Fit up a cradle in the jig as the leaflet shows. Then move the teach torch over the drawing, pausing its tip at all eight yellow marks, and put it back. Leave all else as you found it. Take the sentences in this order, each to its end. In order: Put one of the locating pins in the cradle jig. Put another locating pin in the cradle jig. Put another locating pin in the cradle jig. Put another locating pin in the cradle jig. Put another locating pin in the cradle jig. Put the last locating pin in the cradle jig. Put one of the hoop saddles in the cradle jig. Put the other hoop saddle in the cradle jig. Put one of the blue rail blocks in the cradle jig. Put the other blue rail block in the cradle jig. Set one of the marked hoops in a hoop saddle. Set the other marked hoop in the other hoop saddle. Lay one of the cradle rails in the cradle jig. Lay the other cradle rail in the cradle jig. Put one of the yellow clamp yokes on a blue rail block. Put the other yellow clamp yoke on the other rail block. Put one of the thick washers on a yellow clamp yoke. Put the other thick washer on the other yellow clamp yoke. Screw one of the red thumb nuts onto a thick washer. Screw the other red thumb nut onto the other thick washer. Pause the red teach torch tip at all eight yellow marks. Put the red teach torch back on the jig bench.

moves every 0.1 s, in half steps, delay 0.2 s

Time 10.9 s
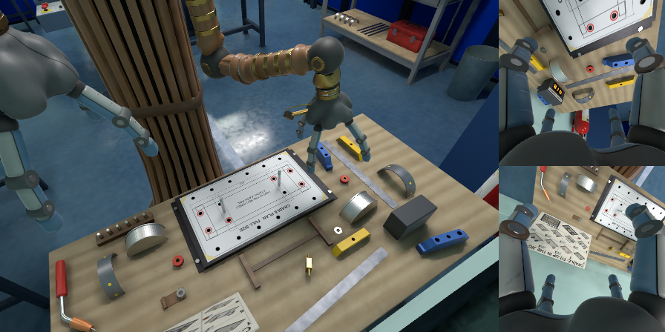C548 R431570322500600500599500513195t500390679i609500679m500609679r391500679e328499339 L552649402517598496428515567195t500610679i610500679m500390679r390500679e466610475

L471520537503510508500
L471516537501508508500
L471516535501506508500
L474514533503506506500
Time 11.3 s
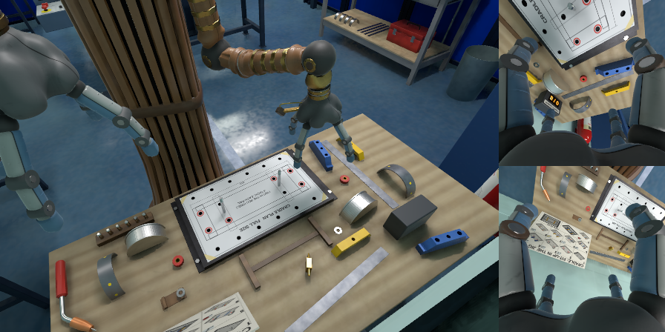C548 R431570322500600500599500513195t500390679i609500679m500609679r391500679e328499339 L546654409512599497432511572195t500610679i610500679m500390679r390500679e465610483

L476512531503506506500
L478510529501506506500e504494531
L478510527501506506500e506494531
L479508526501506506500e503494523
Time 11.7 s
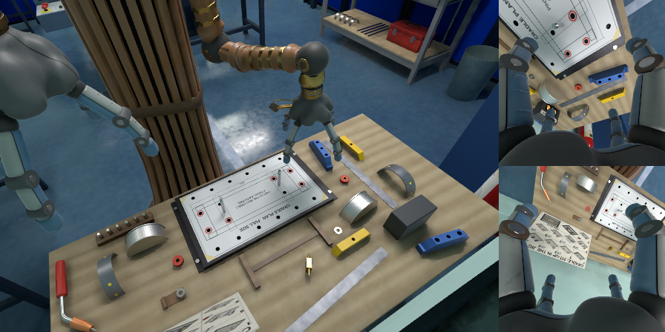C548 R431570322500600500599500513195t500390679i609500679m500609679r391500679e328500339 L540658417506600498435506576195t500610679i610500679m500390679r390500679e465607494

L481506522501504506500e502494516
L485506520501502504500
L486504516501502504500
L488502515502502502500
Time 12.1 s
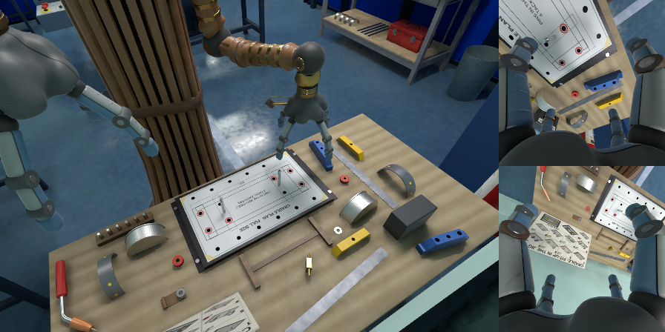C548 R431570322500600500599500513195t500390679i609500679m500609679r391500679e328499339 L536660422502600499438502578195t500610679i610500679m500390679r390500679e465606500

L490502513502502502500
L493502509500502502500
L495500505
hold
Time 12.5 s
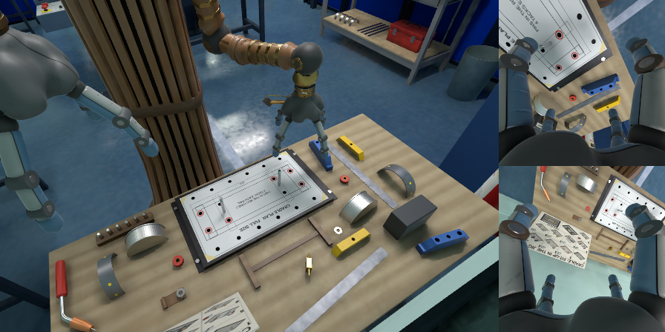C548 R431570322500600500599500513195t500390679i609500679m500609679r391500679e328500339 L534661424500600500439500579195t500610679i610500679m500390679r390500679e465605502

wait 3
L496498501
L496496503
L496496503
hold
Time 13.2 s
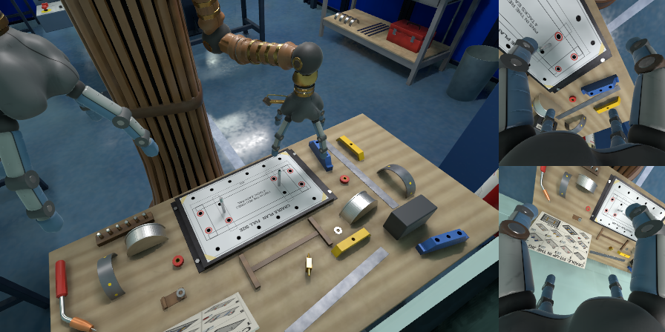C548 R431570322500600500599500513195t500390679i609500679m500609679r391500679e328500339 L533661425500600500440500580195t500610679i610500679m500390679r390500679e464605503

hold
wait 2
R498498504
R501498506500500498500
R505498507
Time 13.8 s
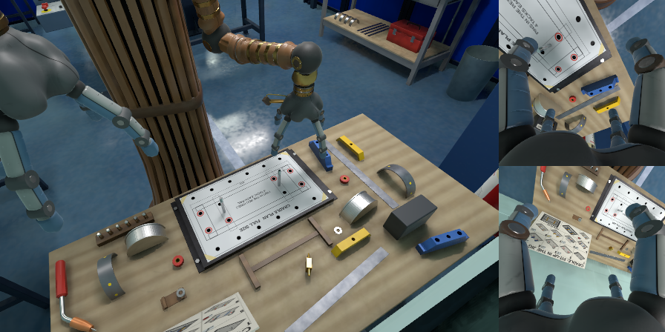C548 R431570322500600500599500513195t500390679i609500679m500609679r391500679e328500339 L533661425500600500440500580195t500610679i610500679m500390679r390500679e464605503

R509498509501500496500
R511496511e502516500
R513496512501498494500e504524501
R517496512501498494500e506526501
